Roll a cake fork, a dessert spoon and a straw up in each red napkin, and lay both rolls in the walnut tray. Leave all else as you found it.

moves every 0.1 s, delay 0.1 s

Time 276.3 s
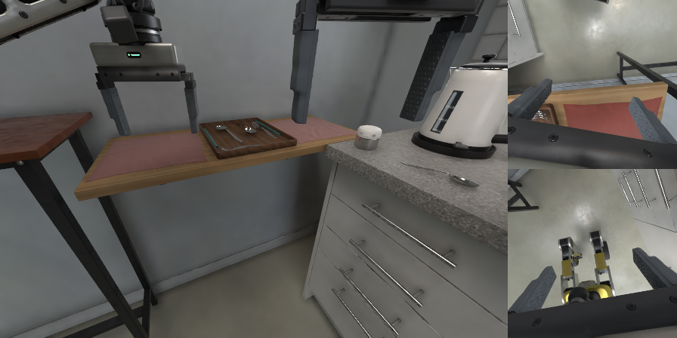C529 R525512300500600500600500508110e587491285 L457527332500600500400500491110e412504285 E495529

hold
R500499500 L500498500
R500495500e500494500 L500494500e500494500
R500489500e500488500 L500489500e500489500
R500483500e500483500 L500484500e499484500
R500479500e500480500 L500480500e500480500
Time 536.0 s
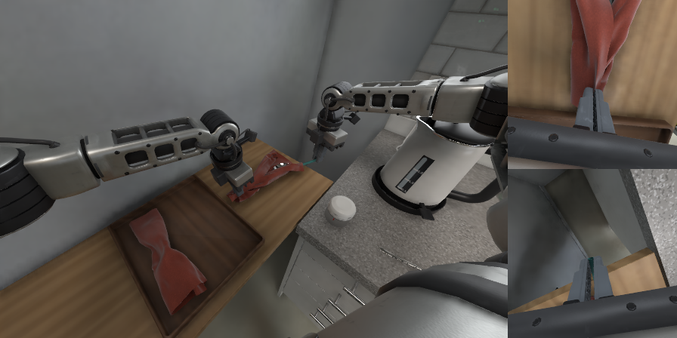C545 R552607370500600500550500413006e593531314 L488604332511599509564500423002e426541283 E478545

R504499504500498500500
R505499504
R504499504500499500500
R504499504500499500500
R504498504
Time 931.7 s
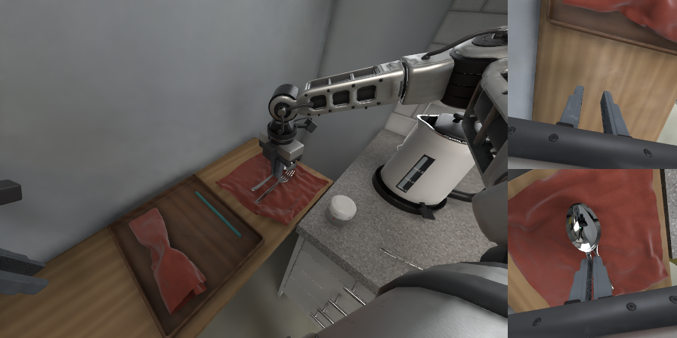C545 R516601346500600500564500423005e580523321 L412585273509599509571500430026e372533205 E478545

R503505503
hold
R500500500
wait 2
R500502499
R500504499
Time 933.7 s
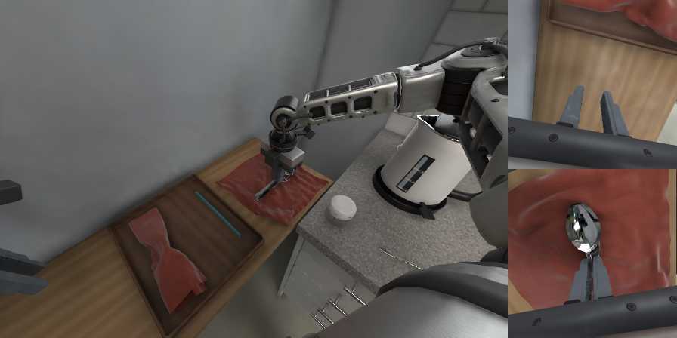C545 R516607346500600500567500426005e579525322 L412585273509599509571500430026e372533205 E478545

R500500500500500500514
R500500501500500500505
hold
hold
R500500499500500500505
hold
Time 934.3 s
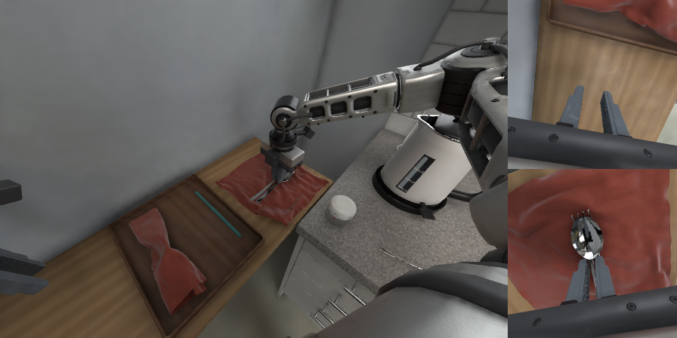C545 R516607346500600500567500425010e579526322 L412585273509599509571500430026e372533205 E478545

R500500500
hold
hold
R500499500
R500494500
R500487499500501500504
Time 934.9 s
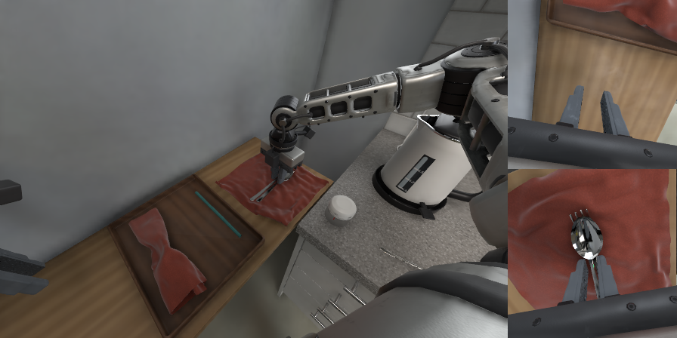C545 R516606346500600500567500425015e579525322 L412585273509599509571500430026e372533205 E478545

R499483499500502500500
R498482498500505500497
R496486497500509500500
R493491495499513500500
R489493493499514500500
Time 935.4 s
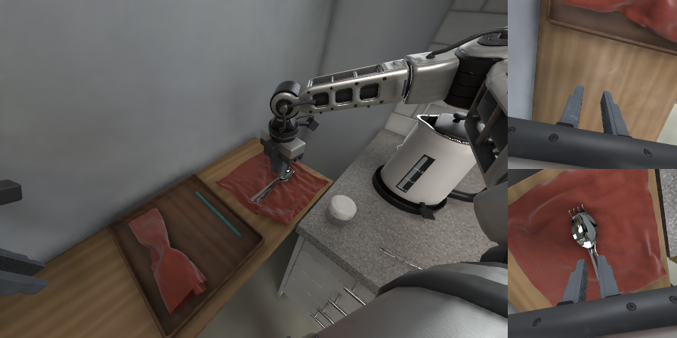C545 R514598345500600500556500417016e580522321 L412585273509599509571500430026e372533205 E478545

R487493492500514500500
R485495491501515500500
R484497490500515500504
R484497490500514500500
R483497490500514500500
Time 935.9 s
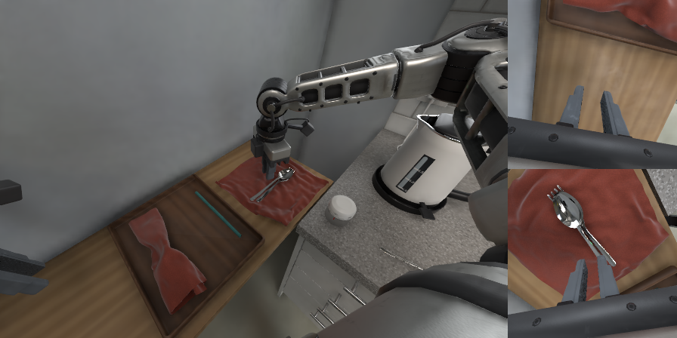C545 R506595340500600500531500405020e574521323 L412585273509599509571500430026e372533205 E478545

R482497490500514500500e485494504
R482497490500515500500
R483498490500515500500
R484499490500514501500
R485499490500514501503
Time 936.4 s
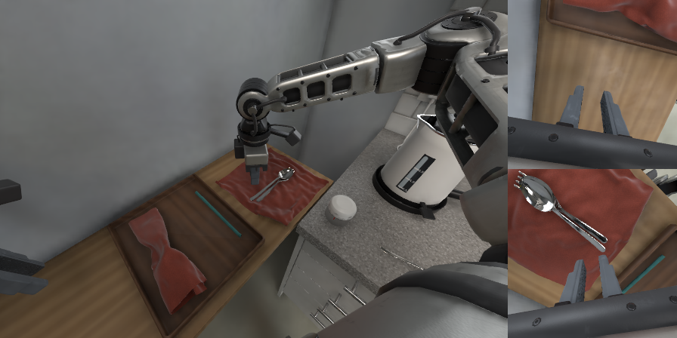C545 R497594334500600500504500400020e566518325 L412585273509599509571500430026e372533205 E478545

R486499491500515500500
R486500491500515500496
R486500492500514500500
R486500492500514500500
R486501492500514500506
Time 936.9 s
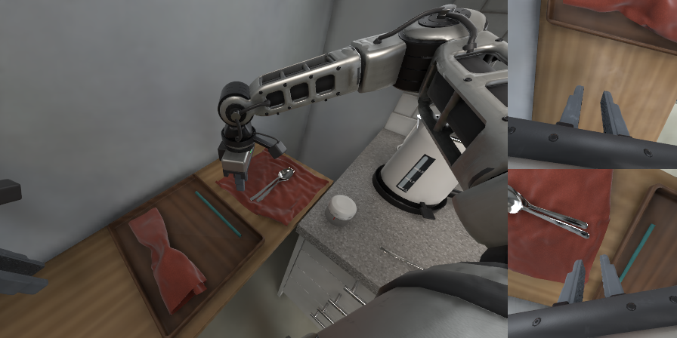C545 R489593329500600500476500403023e558518327 L412585273509599509571500430026e372533205 E478545

R486502491500515500500
R486502491500515500500
R486502490500514501500e484496500
R486502490500514501500e485497500
R485502490500514500500
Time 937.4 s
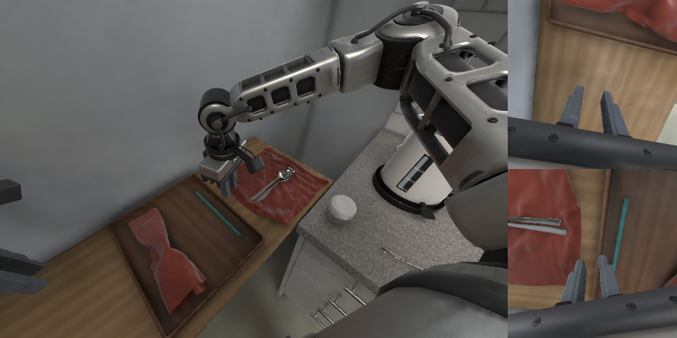C545 R482595324500600501451500413019e550517327 L412585273509599509571500430026e372533205 E478545

R484503491500514500504
R485506491500514500500
R486510492500512500497
R490513495500509500500
R494512497500506500500
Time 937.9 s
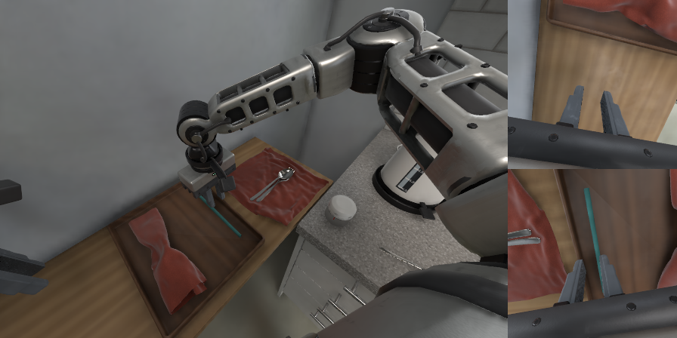C545 R474599320500600501432501427020e541519327 L412585273509599509571500430026e372533205 E478545

R497508498
hold
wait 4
R500501500
R500502499
R501505499
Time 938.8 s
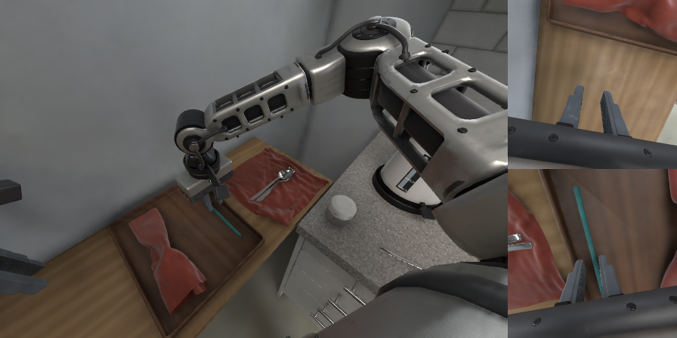C545 R473601319500600501430500429020e540521327 L412585273509599509571500430026e372533205 E478545

R501508499
R500510499
R500510500
R500510500
R499509499
